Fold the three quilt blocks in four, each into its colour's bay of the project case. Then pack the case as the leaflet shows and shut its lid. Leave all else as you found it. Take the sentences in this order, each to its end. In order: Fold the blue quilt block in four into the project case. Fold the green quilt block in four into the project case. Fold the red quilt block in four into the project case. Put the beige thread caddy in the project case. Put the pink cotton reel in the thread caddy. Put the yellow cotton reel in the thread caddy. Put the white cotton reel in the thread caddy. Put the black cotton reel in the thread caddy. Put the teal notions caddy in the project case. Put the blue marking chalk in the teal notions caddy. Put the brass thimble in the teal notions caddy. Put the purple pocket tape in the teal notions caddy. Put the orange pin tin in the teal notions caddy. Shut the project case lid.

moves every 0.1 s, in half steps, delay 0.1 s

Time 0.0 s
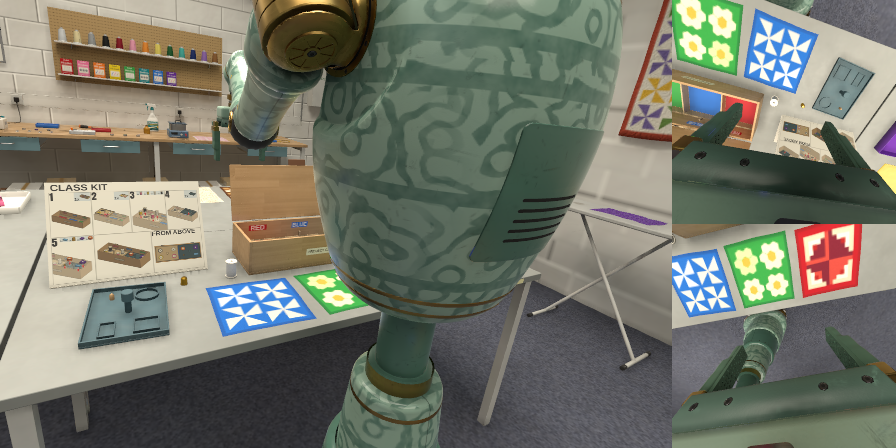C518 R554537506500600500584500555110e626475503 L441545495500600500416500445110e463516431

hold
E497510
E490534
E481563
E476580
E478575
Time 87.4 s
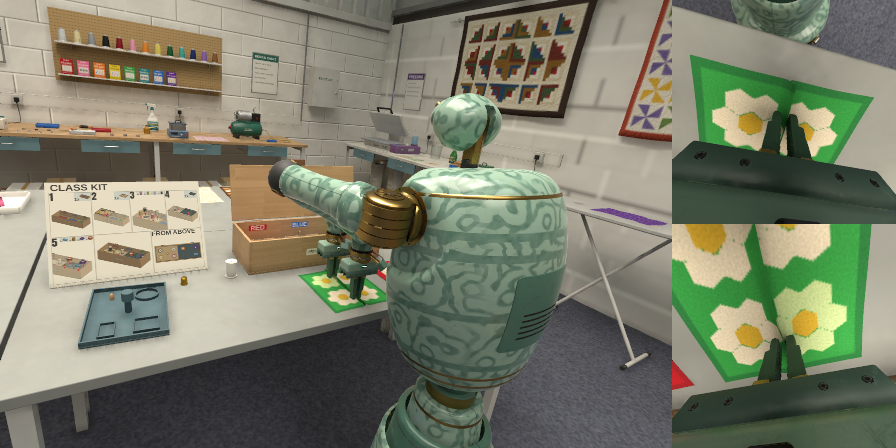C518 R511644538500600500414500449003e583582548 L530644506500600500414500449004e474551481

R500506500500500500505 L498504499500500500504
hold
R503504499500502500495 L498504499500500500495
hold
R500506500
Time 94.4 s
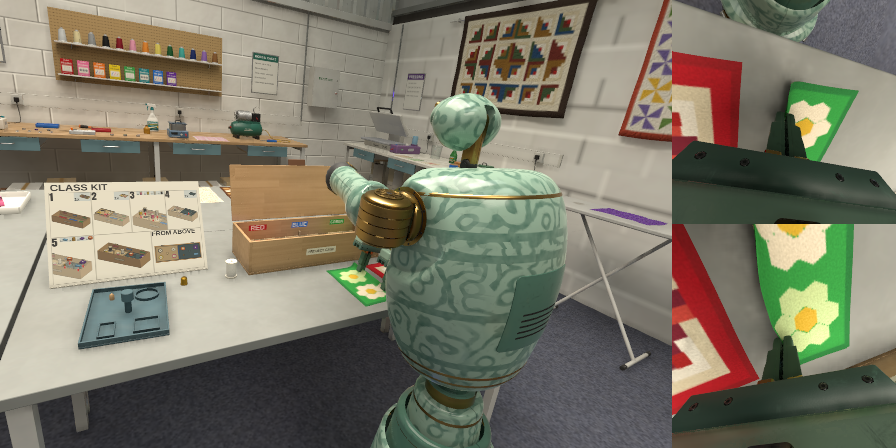C518 R537643551477596487417474451002e622590563 L555642520478597487417474450002e510552502

hold
hold
hold
R500496500500500500514 L501498498500500500514
R501492503501500498532 L501494498500500500532
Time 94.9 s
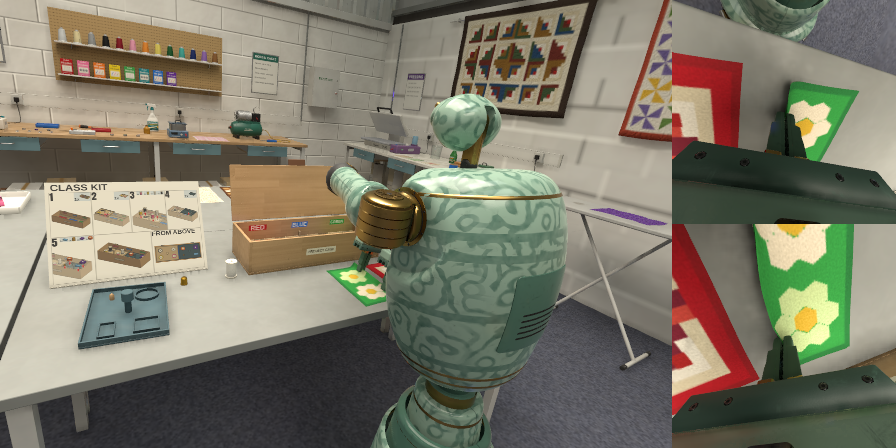C518 R537643552477597487417474451002e622590563 L555643520478597487417474450003e510552503

R502480504502500497500 L504480501501500498500
R502466501503500495511 L504466501502502494510
R493452496507504490500 L492450494505506489500
R487444491507508486500 L479444488509510487500
R491458492503518485500 L471458486509518487500
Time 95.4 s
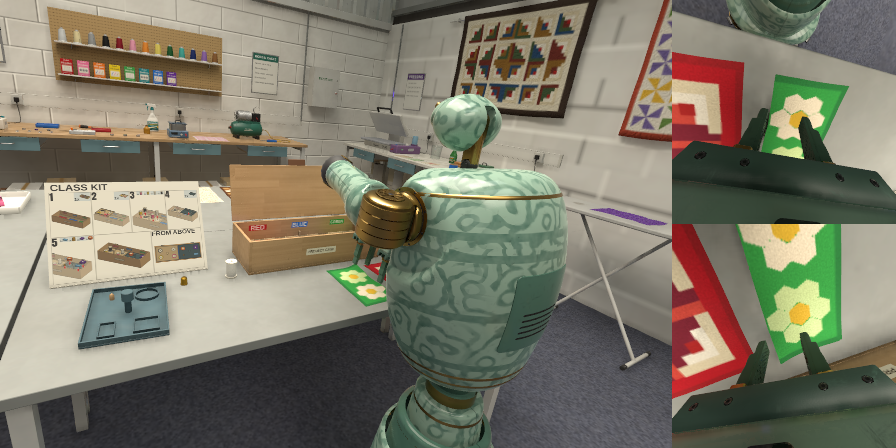C518 R536634552482598491415480452044e619585564 L554634519483598491414480452044e506547501

R501478496498526489500 L470478487507526490500
R510490499497530491500 L470490487504532493500
R513492499497532491500 L469494489506534494504
R512492496498532492500 L467494488506532494500
R513494494498532492504 L467494488506532494500
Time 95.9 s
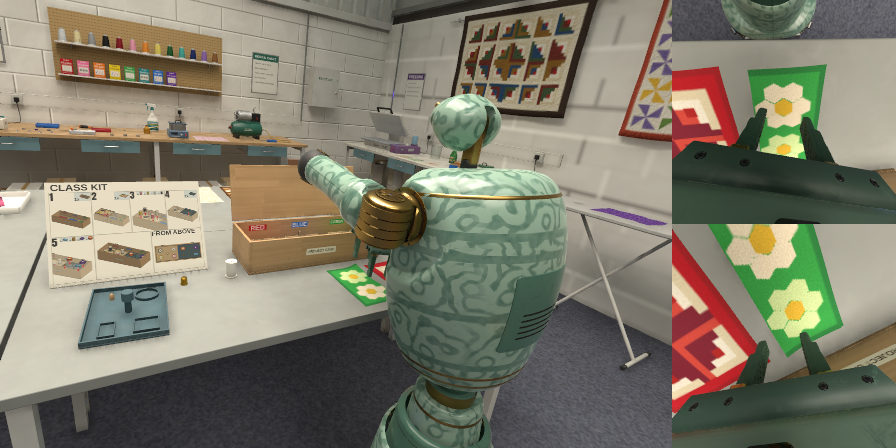C518 R537629551490599493404489476044e614577566 L546629516490600501404491475048e491544494

R513494494497532491500 L469496489506532494500
R513494494496532492497 L471498490506532494500
R514496493497530493500 L473498494506532494500
R514498493498530492500 L476496496506532494503
R512498489497532491500 L478496497506532494500
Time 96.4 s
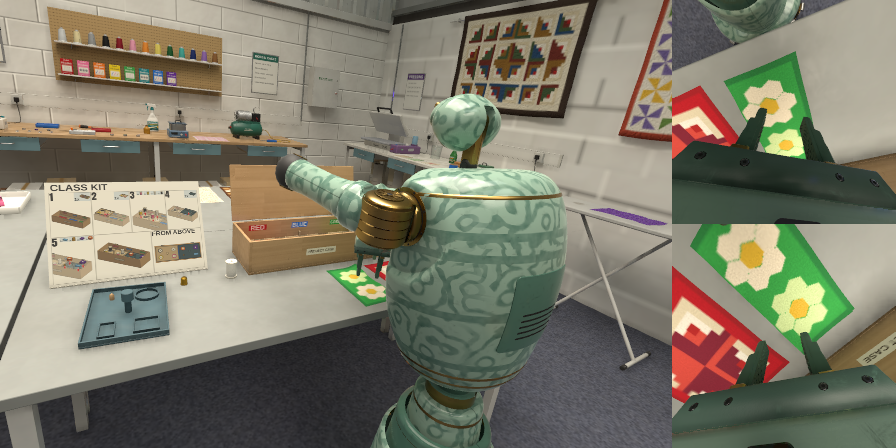C518 R540628549495600493400495505045e614573567 L538628514497600509400497505048e478547485

R510498488496532492500 L479498498506534494500
R508500488498532496500 L482500502504534493495e470526466
R508502488497532501500 L483500503503532495500e474524471
R507502486496534502500 L483502503504532498500e479520474
R507502486497534501500 L484504506504534498500
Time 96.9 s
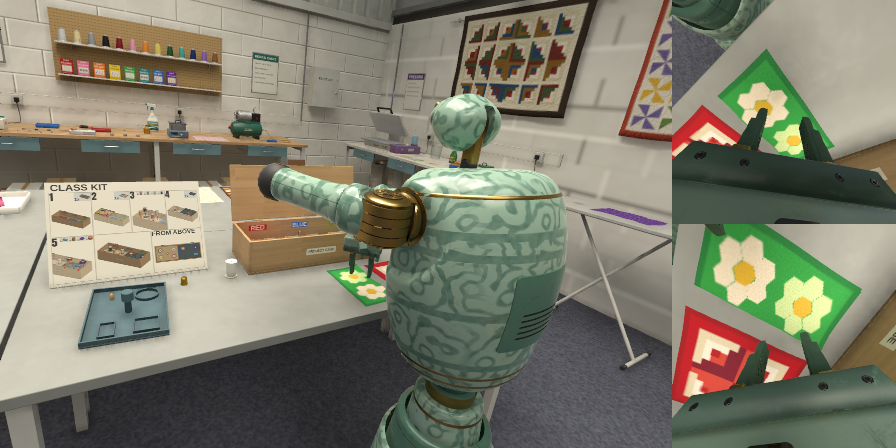C518 R543629547496600491406500535045e615571568 L533628514506599512406501535046e469552475

R507502486499534502500 L483504508504534498500
R509506482499532502500 L481506507504534498500
R509508482496532502500 L482508510504534498500
R508508481496534502500 L483508511504532498500
R508508481497534501500 L482510512504532498500
